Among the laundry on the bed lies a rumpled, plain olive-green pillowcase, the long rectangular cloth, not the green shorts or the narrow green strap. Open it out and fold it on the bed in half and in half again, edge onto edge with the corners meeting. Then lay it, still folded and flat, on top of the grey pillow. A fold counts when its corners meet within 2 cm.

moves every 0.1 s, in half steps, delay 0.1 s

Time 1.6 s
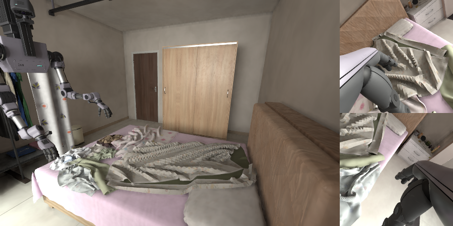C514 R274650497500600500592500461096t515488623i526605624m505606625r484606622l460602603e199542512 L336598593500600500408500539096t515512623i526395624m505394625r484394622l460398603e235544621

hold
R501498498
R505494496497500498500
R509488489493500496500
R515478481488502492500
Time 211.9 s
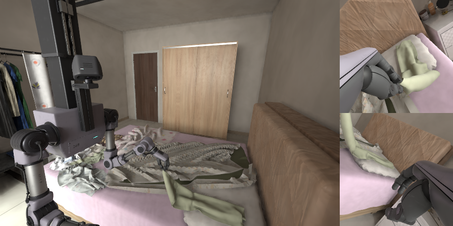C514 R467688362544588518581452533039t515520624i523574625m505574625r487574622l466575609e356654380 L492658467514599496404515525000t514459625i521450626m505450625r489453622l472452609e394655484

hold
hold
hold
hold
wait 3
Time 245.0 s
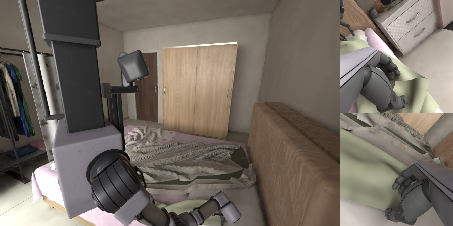C514 R580706417502600507525492596041t515519624i523575625m505575625r487575622l466576609e504643355 L462719437499600493416503554044t515482624i523424625m505424625r487423622l466423610e388652403

R498508500
R498510500
R496512500
R498498498
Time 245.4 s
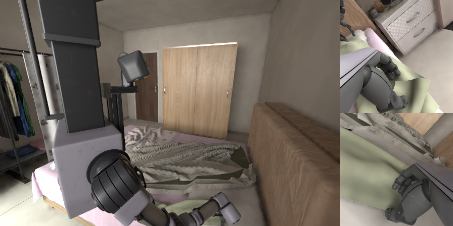C514 R580707417503600508525492596041t515519624i523575625m505575625r487575622l466576609e504643355 L462719437499600493416503554044t515482624i523424625m505424625r487423622l466423610e388652403

hold
R498502500i500501500
hold
R498502500
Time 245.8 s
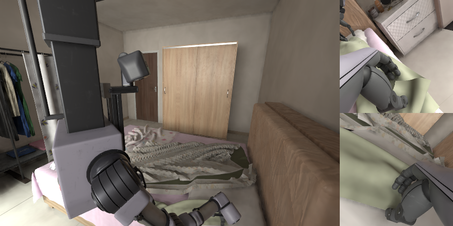C514 R580706417502600508525492596041t515519624i523575625m505576625r487575622l466576609e504643355 L462719437499600493416503554044t515482624i523424625m505424625r487423622l466423610e388652403

hold
R498502500496500502500
R498504502490500504500 L500502500
R498504502490500504500t500503500i500497500m500497500r500497500l501496500 Lt500497500i500503500m500503500r500503500l501503500
R498504500494500504500t500505500i500496500m500496500r500495500l501495500 L500502500t500496500i500504500m500505500r500505500l501504500
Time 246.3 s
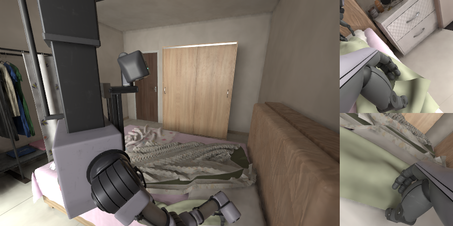C514 R580706417502600505525495597042t515519624i523575625m505576625r487575622l466576609e505643356 L462719437499600493416503554044t515482624i523424625m505424625r487423622l466423610e388652403

Ri500496500m500496500l501495500 Li500504500r500505500l501504500
Rt500504500i500496500m500496500r500495500l501495500 Lt500497500i500504500m500505500r500505500l501504500
Rt500503500i500496500r500495500l501495500 Lt500497500i500504500m500505500r500505500l501504500
Rt500504500i500496500m500496501r500495500l501495500 Lt500497500i500504500m500505500r500505500l501505500
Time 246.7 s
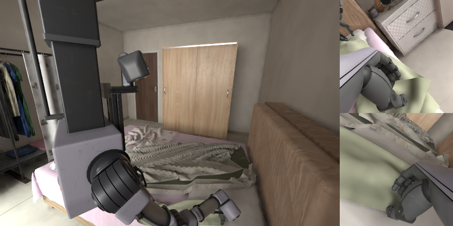C514 R580706417500600502526498597032t515524624i523571625m505572625r487570622l467570609e505642357 L462720437499600493416503554035t515479624i523428625m505429625r487429622l467428610e388652403

Rt500504500i500496500r500495500l501495500 Lt500496500i500503500m500505500r500505500l501505500
Rt500504500i500496500m500496500r500495500l501495500 Lt500496500i500503500m500505500r500505500l501505500
Rt500504500i500496500m500495500r500495500l501495500 Lt500496500i500503500m500505500r500505500l501506500
Rt500504500i500496500m500495500r500495500l501495500 Lt500496500i500504500m500505500r500505500l501506500
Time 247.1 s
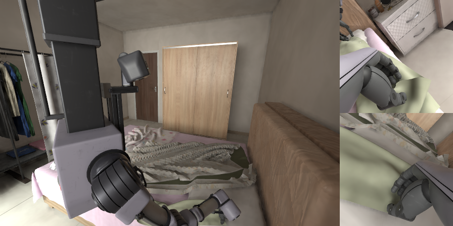C514 R580706417500600503525497597024t515528624i522566625m505569625r488563622l469563609e505642357 L462720437499600493416503554026t515475624i522433625m505436625r488435622l468434610e388652403

Rt500504500i500496500m500495500r500495500l501495500 Lt500496500m500505500r500505500l501506500
Rt500504500i500496500m500495500r500495500l501495500 Lt500495500i500504500m500505500r500505500l501506500
Rt500504500i500496500m500495500r500495500l501495500 Lt500495500i500504500m500505500r500505500l501506500
R496502496t500504500i500496500m500495500r500495500l501495500 L498498500t500495500i500504500m500505500r500505500l501506500
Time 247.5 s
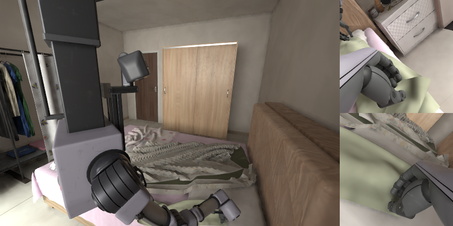C514 R580706417500600502525498597013t515534624i522560625m505564625r488556622l470556609e505642357 L462720437499600493416503554015t515470624i522438625m505443625r488443622l470442610e388652403

Rt500504500i500495500m500495500r500495500l501495500 Lt500495500i500504500m500505500r500505500l501506500
R498500498t500504500i500495500m500495500r500495500l501495500 L498498498t500495500i500504500m500505500r500505500l501506500
Rt500505500i500495500m500495500r500495500 L498498498t500495500i500505500m500506500r500506500
R500498500t500505500i500495500m500494500 L500498500t500494500i500505500m500506500r500505500l501503499
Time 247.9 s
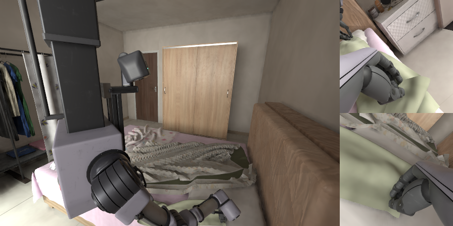C514 R579706417500600502525498597003t515538624i521554625m505558626r489550622l471550610e505642357 L462719437499600493416503554004t515465625i521442625m505449626r489449622l471450610e388652402

R500490500t500505500i500495500m500494500 L498488500t500494500i499505500
R502474498t500506500i499494499m500494500 L494472500t500493500i499506500
R502462496t500506499m500494499 L490460502t500491499i499506499
R504456494i500497499m500498499 L488454502t500490499i499506499
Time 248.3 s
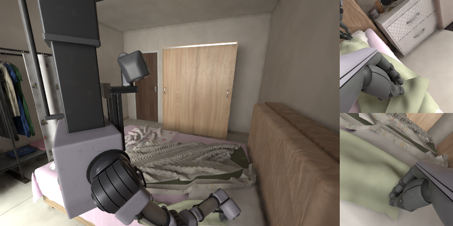C514 R579703417500600502525498597000t514541625i521551626m505552626r489547622l472549609e505642357 L461716437499600493416503554000t515462626i521447626m505450627r489453622l472452609e387652402

R502464496t502517494i499490496m500496498 L492462504t501483494i499508497m500507496
Rt501502499i500499500m500500499r500503500l499504500 L496482502t503471487i499514494m500511494
Lt505461480i498519491m500514492
Rr500503500
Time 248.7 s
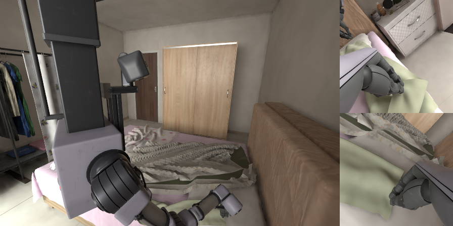C514 R580696416500600502525498597000t514543625i521551626m505551626r489548622l471549609e504643356 L460709438499600493416503554000t515460626i520453625m505449628r489453622l472452609e385651401

Rt501507497i500496498m500498499l500501500 L500500500
Rt502512496i500495498m500497499
Rt503522491i499490495m500494497
Rt503515495i500494498m500497499 Lt502500500i500497501m500498499r500496500l499496500
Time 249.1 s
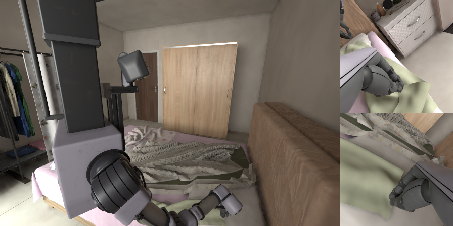C514 R580697416500600502525498597000t514541625i521549625m505550625r489551622l471552609e504643356 L460709437499600493416503554000t513456625i520452625m505452627r489453622l472452609e384651401

Rt503510497i500497499
Rt503509498i500498499m500498500 Li500499500
Rt503514495i500494497m500497498
Rt501501500i500501500m500501500
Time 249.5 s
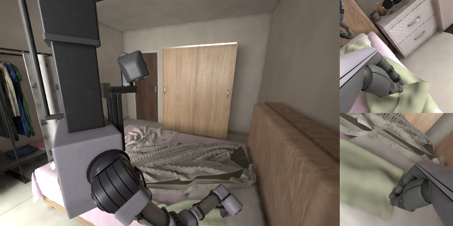C514 R580697416500600502525498597000t514542625i521550625m505550625r489551622l471552609e504643356 L460709437499600493416503554000t514458625i521448626m505449626r489449622l471448609e385651401

Rm500501500 Lt501497499i500502499m500501499
Lt501496498i500503499
Rm500499500 Lt501493498i500504499m500502499
Lt504477490i499513495m500506497
hold
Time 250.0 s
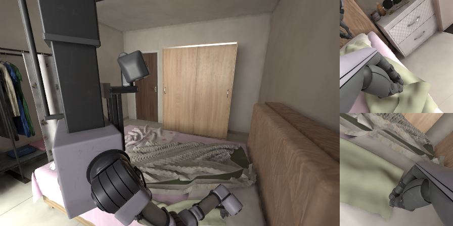C514 R580697416500600502525498597000t513540626i521549625m505551625r489551622l471552609e504643356 L460709437499600493416503554000t514458625i521448626m505449625r489449622l471448609e385651401

Lt502491497i500506498m500503499
R500502502i500505501m500501500 L498502502
R500508508498498500500t501499499i501506501m500505500r500505500l499504500 L492510504502500500500t502498499i500501499m500498499r500496500l499496501
R498516516498496500500t502503499i500503501m500500499r500501500l500501500 L488518508504500498500t501500499m500500499r500499500l500499500
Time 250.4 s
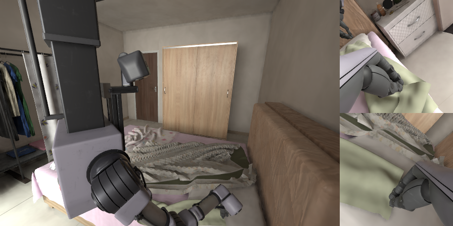C514 R580697416500600502525498597000t513540626i521550625m505551626r489551622l471552609e504643356 L460709438499600493416503554000t514456624i521448626m505449626r489449622l471448609e384651402

R498520518498496500500t501499499i500504500m500502500r500503500l499503500 L486522510504500498500t501505500i500496500m500496500r500496500l499496500
R498522516498496498500t501496499i501506500m500505500r500505500l499505500 L488524508504500498500t501509500i501493500m500493500r499493500l499495500
R498522510t501492500i501506499m500509501r499508500 L492526504506500500500t501511500i501490500m500490500r499493499l498492500
R498522504t501489500i501512500m500511500r499510500l498508500 L496524500506500500500t500512500i501489500m500489500r499492500l498489500
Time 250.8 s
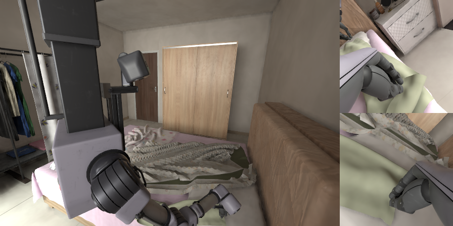C514 R579701419500600500523500597000t514539624i521553626m505554625r489555622l470556609e506641359 L457713439500600496416502554001t515461624i521444626m505445625r488444622l470443609e381651403

R500522500t500489500i501513500m500511500r499511500l498511500 L500524498506500500500t500511500i501490500m500489500r499491500l498492500
R502518502t500489500i501514500m500511500r499509500 L500522498r499491500l498492500
Rt500489500i501512500m500510500r499510500l498510500 L500512500502500500500l499496500
R500502500m500509500r499507500l498508500
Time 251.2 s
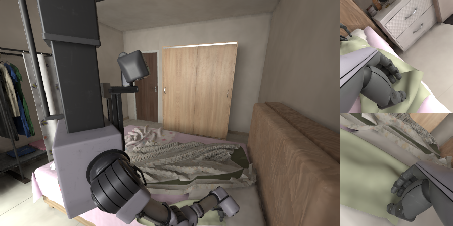C514 R579705420500600500522500597026t515526624i522567626m505568625r487568622l468568609e506640360 L456718439500600500416500554027t515474624i522432626m505432625r487433621l468432609e382651402

Ri501506500m500508501
Ri500504500m500506501r500502500
Ri500504500
R500502502
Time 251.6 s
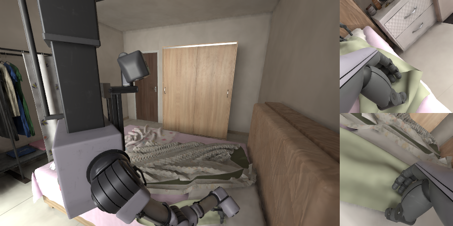C514 R579705420501600500522500597043t515518624i523576625m505576625r487575622l466576609e506640360 L456719439500600500416500554030t515475624i522431626m505431625r487430621l467430609e382651402

R500504502 L500502502
R500504502i500501500 L500504502
L500506502
L500506500
R500504502i500501500m500502501
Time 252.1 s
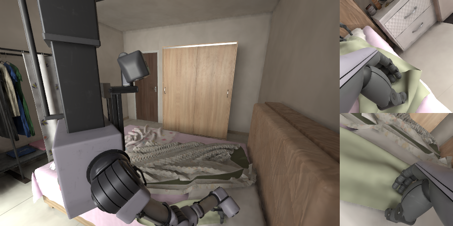C514 R579706420501600500522499597043t515518624i523576625m505576625r487576622l466576609e506640360 L456720440500600500416500554030t515475624i522431626m505431625r487430621l467430609e382651402

L500504500
Ri500501500
R498504500i500501500 Lt500500501
Lm500499501
Ri500501500
Ri500501500
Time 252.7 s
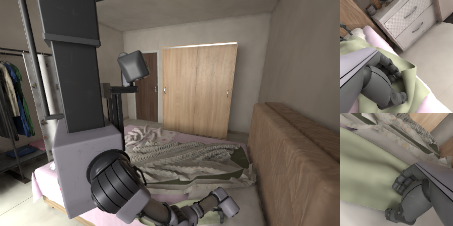C514 R579706420501600501522499597042t515518624i523576625m505575625r487576622l466576609e506640360 L457720440500600500416500554029t515476625i522431626m505431625r487430621l467430609e382651402

Ri500500501
Lm500499501
R500506500
Rm500503502 Lt500501500
Ri500501500 L498506500
Rt500503500i500495500m500499501r500497500l501497500 Lt500495499i500504499m500503500r500502500l501503500
Rt500505500i499493500m500495500r500495500l501495500 L498504500t500493500i499506500m500505500r500504500l501505500
Rt500505500m500495500r500495500 Lt500494500
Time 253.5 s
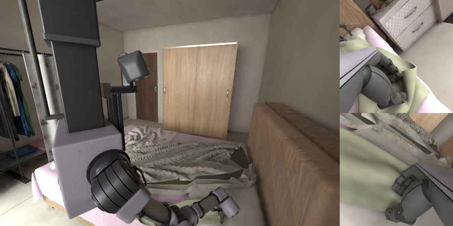C514 R580706420501600501522499597036t515521624i523571626m505572625r487573622l466573609e507640360 L457720440500600500416500554024t515473625i522435625m505433625r487432621l468433609e382651402

Rt500505500i499493499m500495500r500495500l501495500 Lt500495500i500504500m500505500r500504500l501505500
Rt500504500i499493499m500495500r500495500l501495500 Lt500494500i499506500m500505500r500504500l501505500
Rt500504500i499494500m500495500r500495500l501495500 L498506498t500493499i499506500m500505500r500504500l501505500
R498506496t500505500i500495500m500496500r500495500l501495500 Lt500492499i499506500m500505500r500504500l501505500
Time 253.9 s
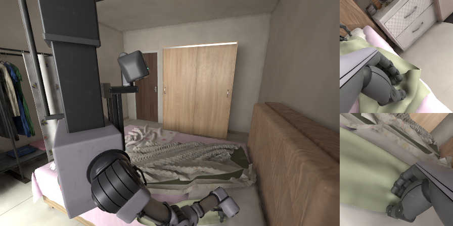C514 R580706420501600501522499597025t515525624i522564625m505567625r487567622l468568609e507640360 L456720440500600500416500554016t515470625i522440626m505438625r488437621l469438609e382651402

R498508496t500505500i500495500m500496500r500495500l501495500 Lt500497499i499507499m500505500r500504500l501505500
R498508496498500502500t500505500i499494500m500496501r500495500l501495500 Li499507499m500505500r500504500l501505500
Rt500505500i499494500m500496501r500495500l501495500 L498504498i499507499m500505500r500504500l501505500
Rt500505500i499493499m500495500r500495500l501495500 Lm500504501r500504500l501505500
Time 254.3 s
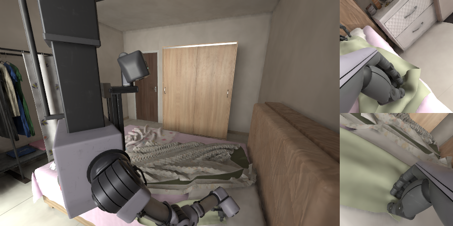C514 R580706421501600501522499597015t515531625i522560626m505562626r488561622l469561609e507640361 L457720440500600500416500554007t515467625i521447626m505445625r488442621l470445609e382651402

Rt500505500i499492499m500494500r500495500l501495500 L498506498i500505499m500504500r500504500l501505500
Rt500506499i499492499m500494499r500495500l501494500 Li500504499m500505500r500505500l501505500
Rt500506500i499493499m500499499r500495500l501494500 Lm500505500r500505500
Rt500505500i499494499r500495500l501494500 Lr500505500
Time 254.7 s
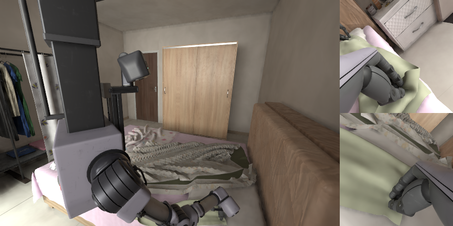C514 R580706421501600501522499597002t515537624i521551626m505559626r489554622l471553610e507639361 L457720440500600500416500554001t515467624i520452625m505451625r489448622l472451610e382651402

Rt500505500r500495500l501495500 Lt501487496i500505498m500501499r500505500
Rt500507500r500495500 Lt503474491i499511495m500504497
Rt500507499 Lt504466484i499516492m500506496
R496506494t500508499
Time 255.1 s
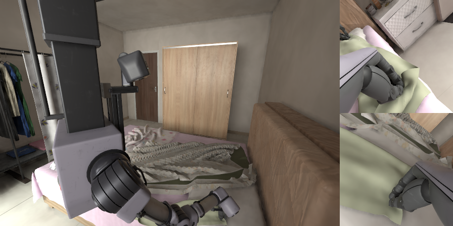C514 R580706421501600500522499597000t515540626i521550626m505560625r489549622l472549610e507639361 L457720440500600500416500554000t514459622i520453624m505454623r489452622l472452609e382651402

Rt502517494i499491497m500495499l500501500 L498500498t505474487i499517492
R498504496t504528487i499484493m500492497
Rt506536481i498478490m500490496l500500499 L498500498m500507497
R498502498t506532482l500499500 Lt505474487i498519491
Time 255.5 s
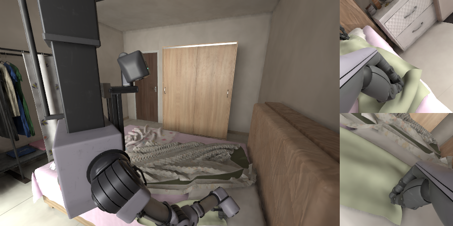C514 R580706420500600500522500597000t513547624i521552626m505555624r489547622l471549610e507640361 L456720440500600500416500554000t514456622i520452625m505453624r489453622l472452609e382651402

L500498498
R498500498t508529484 Lm500508496
R498500498m500492497
R498494498 L498492500
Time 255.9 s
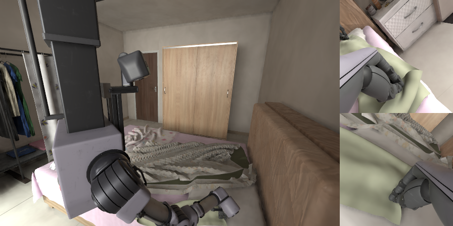C514 R579706420500600500522500597000t511550623i520547625m505557624r489547622l472548610e507640361 L457720439500600500416500554000t513456622i520452625m505453624r489453622l472452609e382651402

R498482496 L496480500496500500500t506473486
R500472494 L494468500494500500500
R502466492 L492464498492500500500
R502462492 L492462498492500500500
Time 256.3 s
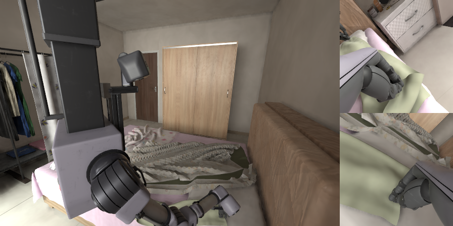C514 R579702419500600500522500597000t511550622i520547624m505557625r489547622l472548610e506641360 L456715439500600497416502554000t513456622i520452625m505453625r489453622l472452609e381651402

R502464490 L492464500492500500500
R502476494 L494474500
R502488498t506516492i499492496m500495498r500503500l499504500 L498488500t505477489i499513493m500504496r500496500l499496500
hold
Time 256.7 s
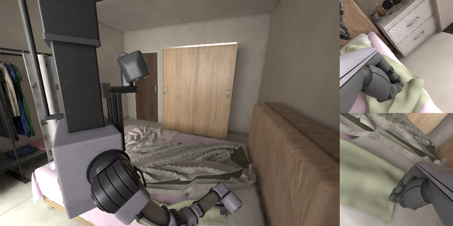C514 R580696417500600500522500597000t511550622i520547624m505557625r489547622l472548610e505642358 L454708439500600493416504554000t513456622i520452625m505453625r489453622l472452609e377650405

Rt508525486i499486493m500492497r500503500 L502500500t505474487i499516492m500506496
Rt508527485 Lt505475487i499518491
R500504504t507520489i499490495m500494498r500504500l499503500 Lm500507496
R500510508t504497498i501507500m500505499r499511501l498509501
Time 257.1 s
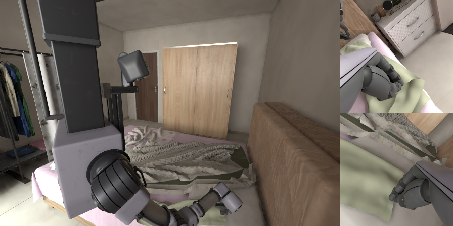C514 R580695417500600500522500597000t511550622i520547624m505558625r489551622l471552610e505642358 L454708439500600493416504554000t514454622i521449625m505451624r489449622l471448609e377650404

R500512510502500500500t503475503i502524502m500517501r498521501l496518501
R500512510504500500500t502471503i503529502m500515500r498523500l496520500
R498512510504500500500t503472503i502518501m500513501r499515499
R498514510504500498500i501509499m500506500l498508499
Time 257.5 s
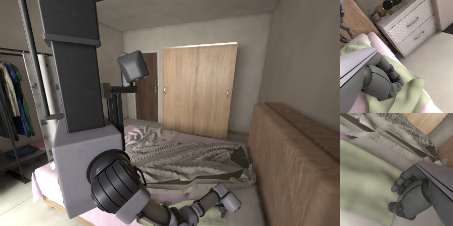C514 R580698419500600502522498597031t514527624i523572626m505573625r487574622l467572610e506641359 L454708439500600493416504554000t514454622i521449625m505451624r489449622l471448609e377650405

R500516510
R498518508502500500500
R500516506t500499500
R500518502
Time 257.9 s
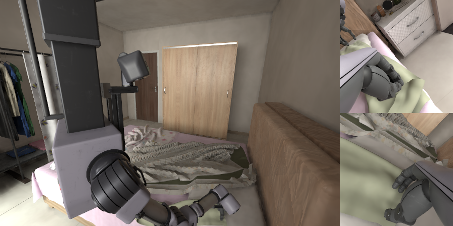C514 R579702422500600504522496597045t515517625i523577625m505577625r487577622l466578610e506640360 L454708439500600493416504554000t514454622i521449625m505451624r489449622l471448609e377650405

R500518500
R500518500
R500514500
hold
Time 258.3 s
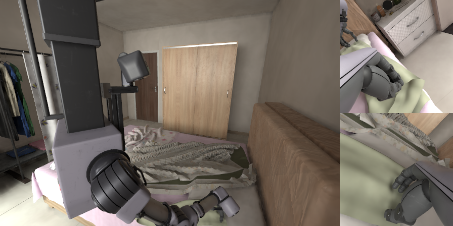C514 R580705422500600504522496597045t515517625i523577625m505577625r487577622l466578610e507640360 L454708439500600493416504554000t514454622i521449625m505451624r489449622l471448609e377650405

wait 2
R500504498
R500506498i500501500
R498508498
R498508498m500501500
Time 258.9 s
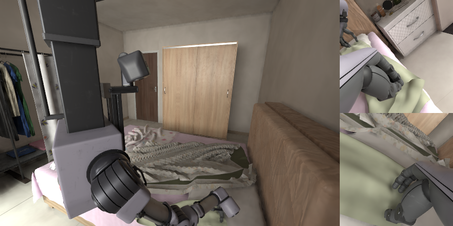C514 R580705422501600504522496597045t515517625i523577625m505577625r487577622l466578610e507640360 L454708439500600493416504554000t514454622i521449625m505451624r489449622l471448609e377650405

R498508498i500502501
R498508498
R498510498
Rm500501501r500501500
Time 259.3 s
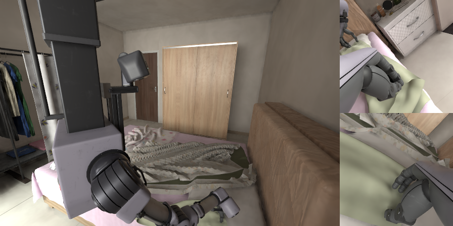C514 R580706422501600504522495597045t515517625i523577626m505577625r487577622l466578610e507640360 L454708439500600493416504554000t514454622i521449625m505451624r489449622l471448609e377650405

hold
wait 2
R498510498502500500500i500503500
R498512498506500498500
R496510496506500498500
